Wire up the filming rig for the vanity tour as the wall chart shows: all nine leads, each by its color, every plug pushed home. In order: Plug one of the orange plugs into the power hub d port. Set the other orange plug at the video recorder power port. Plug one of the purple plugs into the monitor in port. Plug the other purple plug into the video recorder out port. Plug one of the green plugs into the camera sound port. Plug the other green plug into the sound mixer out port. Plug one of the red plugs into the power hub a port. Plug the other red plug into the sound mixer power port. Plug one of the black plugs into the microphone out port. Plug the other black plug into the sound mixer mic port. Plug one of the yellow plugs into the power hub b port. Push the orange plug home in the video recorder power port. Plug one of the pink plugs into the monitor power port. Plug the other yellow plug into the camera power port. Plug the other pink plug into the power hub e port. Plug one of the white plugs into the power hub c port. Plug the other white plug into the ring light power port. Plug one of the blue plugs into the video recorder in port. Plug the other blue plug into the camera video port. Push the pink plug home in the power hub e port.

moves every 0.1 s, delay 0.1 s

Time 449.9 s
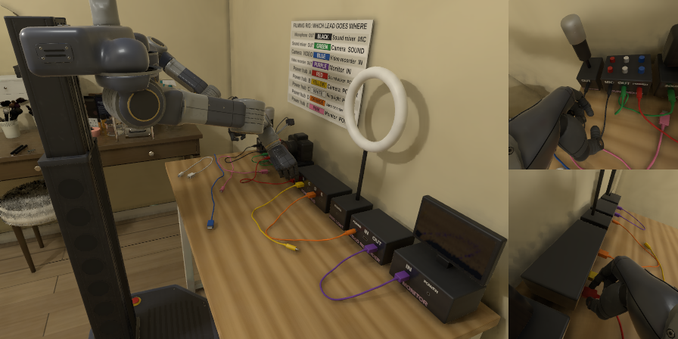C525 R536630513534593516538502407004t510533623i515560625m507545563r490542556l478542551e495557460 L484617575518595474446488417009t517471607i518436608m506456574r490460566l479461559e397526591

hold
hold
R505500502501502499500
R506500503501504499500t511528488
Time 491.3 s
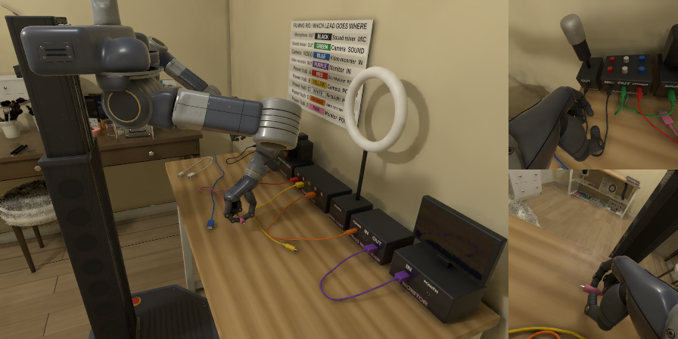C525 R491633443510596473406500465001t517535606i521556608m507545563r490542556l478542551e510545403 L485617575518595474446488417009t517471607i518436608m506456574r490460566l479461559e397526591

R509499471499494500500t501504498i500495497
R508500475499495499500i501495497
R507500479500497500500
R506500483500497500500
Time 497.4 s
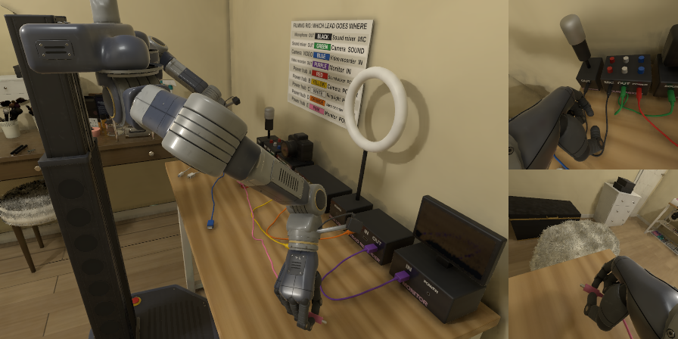C525 R530632360526596488457500410001t518534606i518557608m507545563r490543556l478542551e481535356 L485617575518595474446488417009t517471607i518436608m506456574r490460566l479461559e397526592

R526500496500482500500t499505498i501494497e496508498
R528501498500481500500t500506498i502493496
R528501500500481499500t500505498i501494496
R528502503500483499500t500506497i501493496
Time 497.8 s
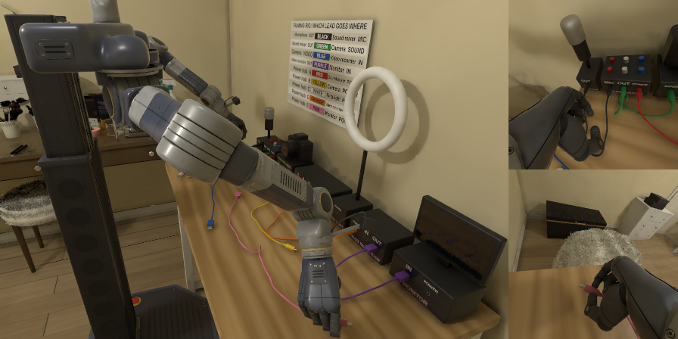C525 R542632359528596496484500401001t517534606i519556608m507545563r490543556l478542551e481537356 L485617575518595474446488417009t517471607i518436608m506456574r490460566l479461559e397526592

R528501505500484499500t501508497i501492496
R528501507500485499500t501509496i502491495
R528500508500486499500t501510495
R528501510500488500500t501511495i502490494
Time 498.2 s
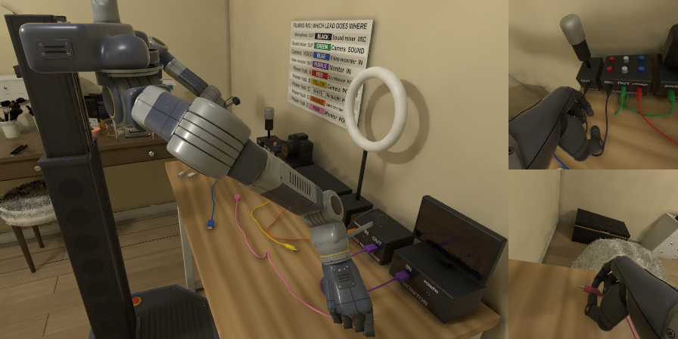C525 R555633361529596503509500400001t517534606i519556608m507545563r490543556l478542551e485538359 L485617575518595474446488417009t517471607i518436608m506456574r490460566l479461559e397526592

R527501511500489500500
R526501511500490499500
R524501511500491499500t502509495
R520502510500493499500t502508496i501492495
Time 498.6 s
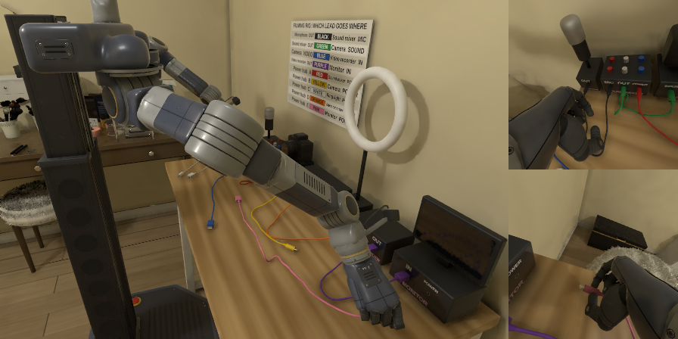C525 R567634366528596508525500403001t517535606i519556608m507545563r490543556l478542551e490540364 L485617575518595474446488417009t517471607i518436608m506456574r490460566l479461559e397526592

R517501509500494499500t502507497i501493496e507509508
R514501508500495500500t501504498i500495497
R512501507500496500500
R510501506500496499500
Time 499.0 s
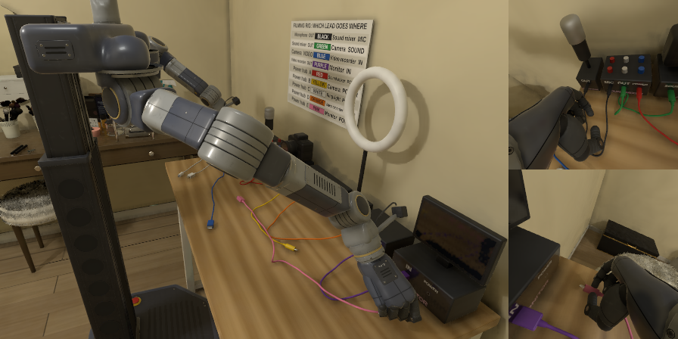C525 R575635370527596510534500406001t517534606i519556608m507545563r490543556l478542551e493543368 L485617575518595474446488417009t517471607i518436608m506456574r490460566l479461559e397526591

R508500504500497499500
R506500503500498500500
R504500503500499500500
R502500502500499500500
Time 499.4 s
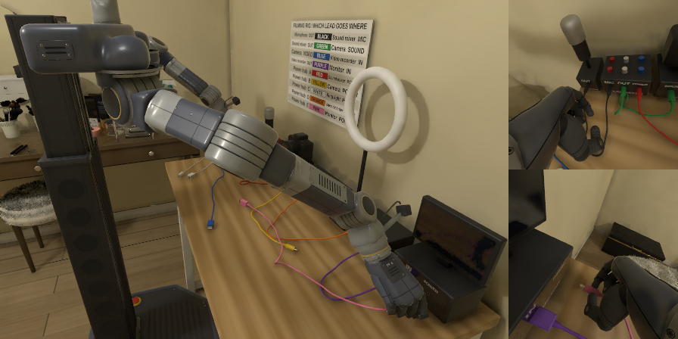C525 R579636372527596511537500407001t517534606i519556608m507545563r490543556l478542551e494544370 L485617575518595474446488417009t517471607i518436608m506456574r490460566l479461559e397526591

R500499500
hold
hold
R503499501
R508499504500501500500
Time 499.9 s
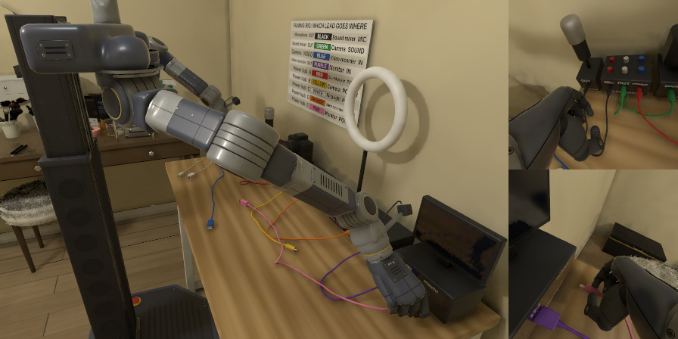C525 R579636372527596511538500407001t517534606i519556608m507545563r490543556l478542551e495544370 L485617575518595474446488417009t517471607i518436608m506456574r490460566l479461559e397526591

R511500506
R512500506
R510499505
R507498503
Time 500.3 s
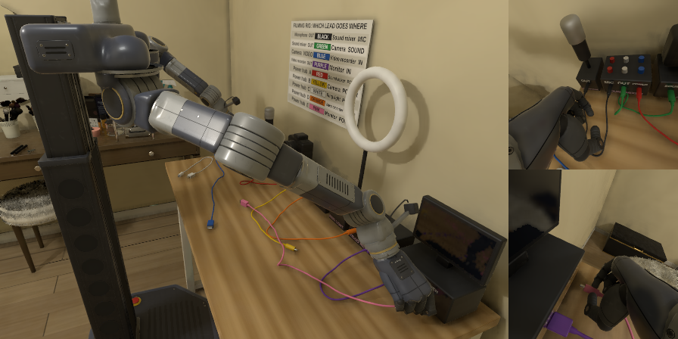C525 R585636375527596511537500407001t517534606i519556608m507545563r490543556l478542551e498547375 L485617575518595474446488417009t517471607i518436608m506456574r490460566l479461559e397526591

R503499502
R501499500
hold
hold
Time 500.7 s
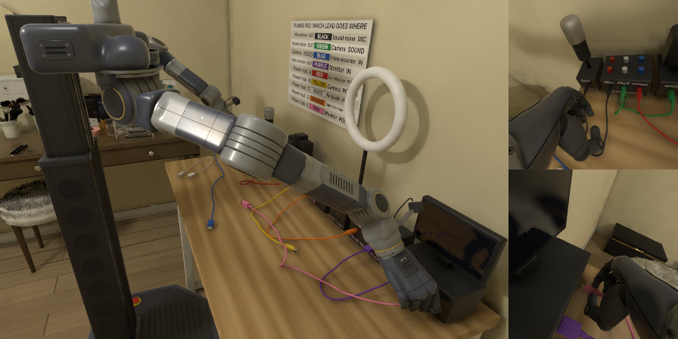C525 R586636375527596511537500407001t517534606i519556608m507545563r490543556l478542551e498547376 L485617575518595474446488417009t517471607i518436608m506456574r490460566l479461559e397526591

hold
R499499501
R500498501
R501498501
R502499501
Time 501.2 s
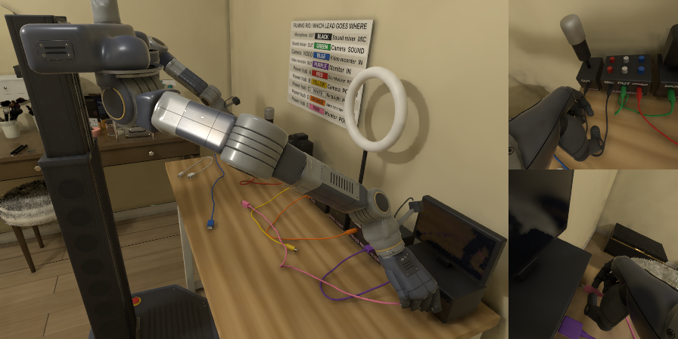C525 R587636375527596511537500407001t517534606i519556608m507545563r490543556l478542551e499547376 L485617575518595474446488417009t517471607i518436608m506456574r490460566l479461559e397526591

R502499501
R502499501
R502499501t500505497
Rt501507497i501493497
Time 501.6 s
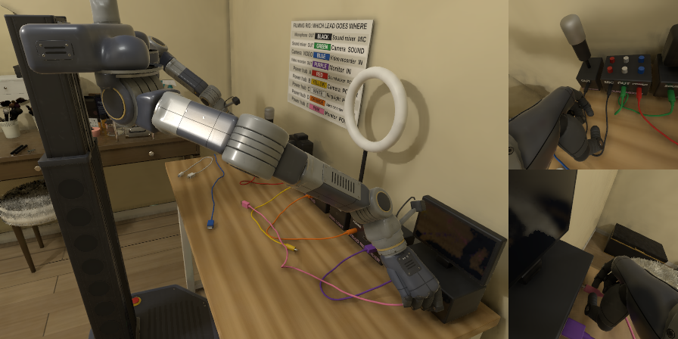C525 R588635376527596511537500407001t517534606i518557608m507545563r490543556l478542551e499548377 L485617575518595474446488417009t517471607i518436608m506456574r490460566l479461559e397526591

Ri501492496
Rt502509496i502491495
Rt502510495
Rt502511495i502490494
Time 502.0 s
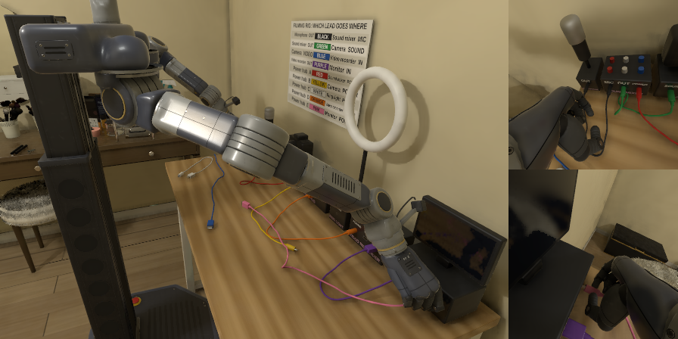C525 R588636376527596511537500407001t516535606i519556608m507545563r490543556l478542551e499548377 L485617575518595474446488417009t517471607i518436608m506456574r490460566l479461559e397526592

hold
hold
R501499502500501500500
R502499503
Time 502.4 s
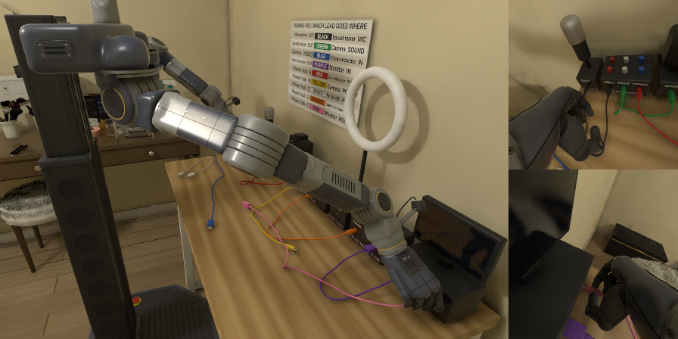C525 R588636376527596511536500407001t516535606i519556608m507545563r490543556l478542551e500548378 L485617575518595474446488417009t517471607i518436608m506456574r490460566l479461559e397526591

R503499503500502500500
R504499503500502500500
R505499504500502499500
R506498505
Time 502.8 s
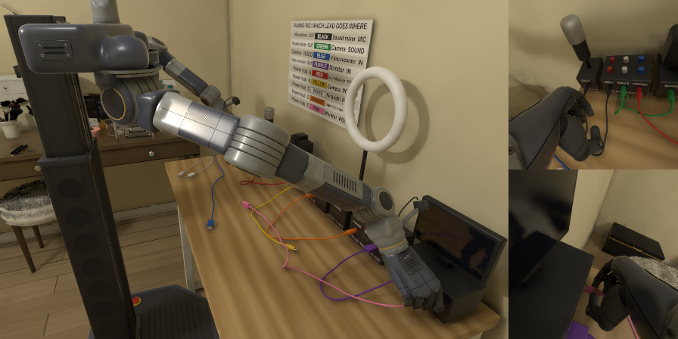C525 R589636376528596510533500406001t515535605i519557608m507545563r490543556l478542551e500549380 L485617575518595474446488417009t517471607i518436608m506456574r490460566l479461559e397526591

R506498505500501500500
R506499506
R507499506t506510496
R507499506
